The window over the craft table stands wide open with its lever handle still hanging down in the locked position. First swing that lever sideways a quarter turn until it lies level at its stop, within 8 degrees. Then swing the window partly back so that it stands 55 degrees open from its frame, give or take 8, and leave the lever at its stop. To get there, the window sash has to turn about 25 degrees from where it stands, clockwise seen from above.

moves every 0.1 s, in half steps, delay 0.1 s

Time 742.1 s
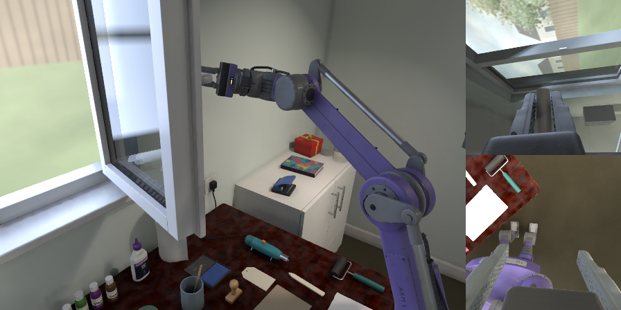C524 R674577442500600500599500512080e685562356 L470528442403483485484598491017e580571368

L493482496502508509500
L480486482499510504500
L460492464496512499500
L442496448493514496500
L428498440496516499500
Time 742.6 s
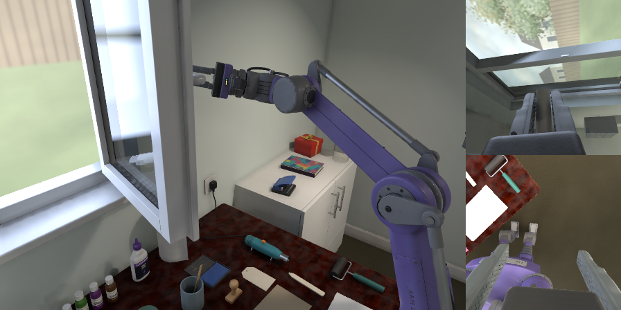C524 R675577442500600500599500512080e685562356 L467528439402483492483598492018e582568362

L419496440501518502500
L418496445503520503500
L422496453504520501500
L430496461504516501500
L442496469504514501500
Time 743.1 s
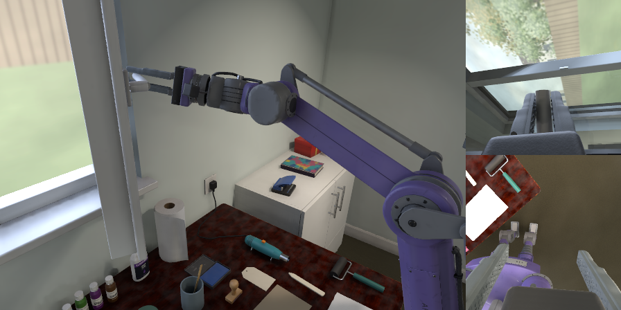C524 R674577442500600500599500512080e685562355 L444528423402485511484598494017e581565353

L458496480502510501500
L475496487502506501500
L491496493
hold
L502496499
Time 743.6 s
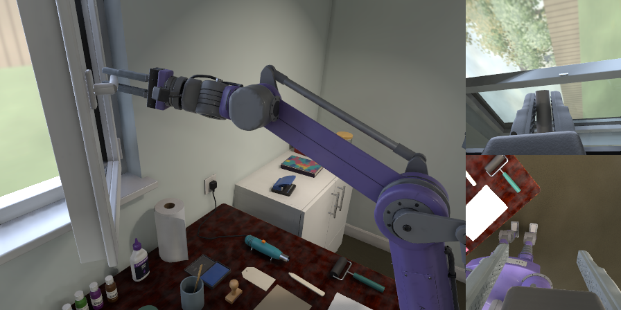C524 R674577442500600500599500512080e685562355 L435528419403485518484599496017e577566352

hold
L502498499500500500500
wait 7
L502498499500500500527
hold
hold
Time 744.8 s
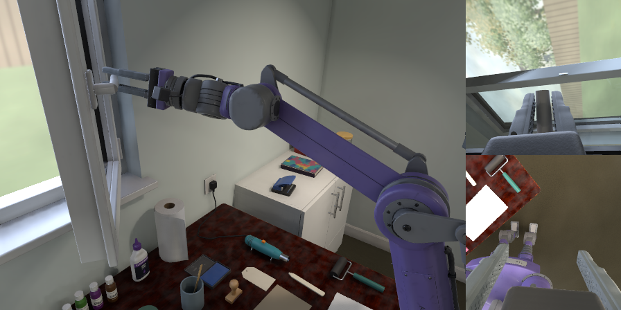C524 R674577442500600500599500512080e685562356 L436528419403485518484599495026e577566352

hold
L498502501
L511502499502500501500
L533504493501500502500
L560506488501500502500
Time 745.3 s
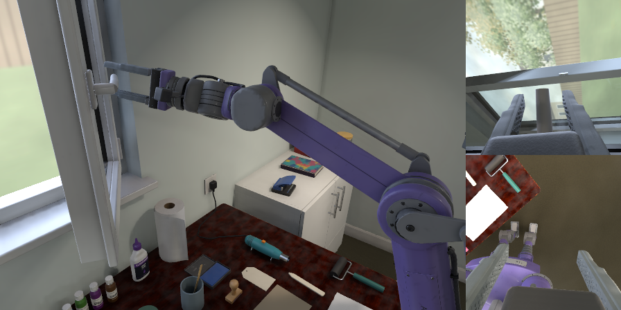C524 R674577442500600500599500512080e685562356 L436528419403485518484599496044e578566351

L579510485502500501536
L588512484
L587514485
L572512487
L550508491
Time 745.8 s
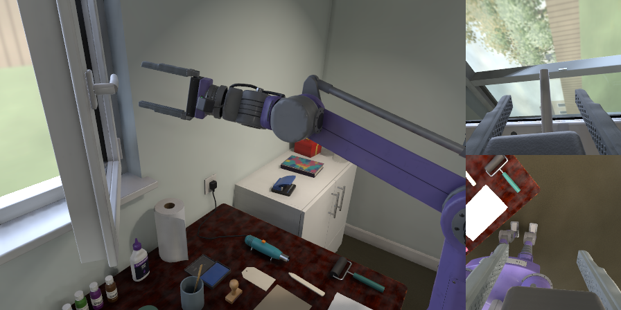C524 R675577442500600500599500512080e685562356 L456531416403483518483598497073e596561340

L526506495
hold
hold
hold
hold
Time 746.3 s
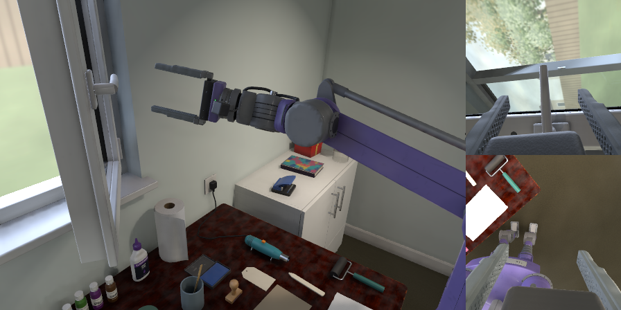C524 R674577442500600500599500512080e685562356 L463533414403484518483598497080e601561336

hold
hold
R500500500 L500500500
hold
hold
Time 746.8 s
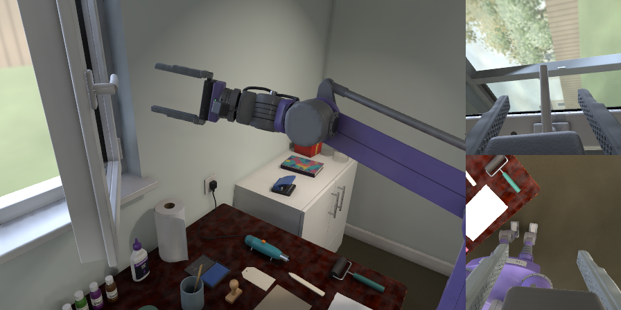C524 R674577442500600500599500512080e685562356 L463533414403484518483598497080e601561336

hold
hold
hold
hold
hold
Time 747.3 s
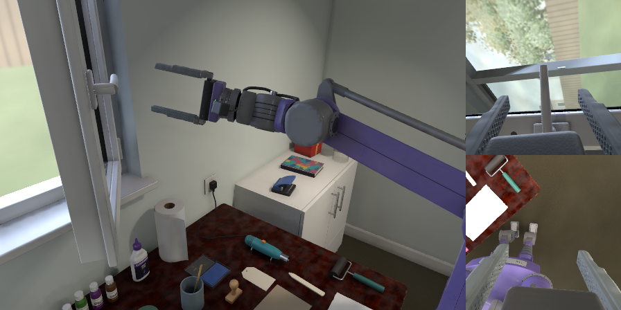C524 R675577442500600500599500512080e685562355 L464533414403484518483598497080e601561336

done
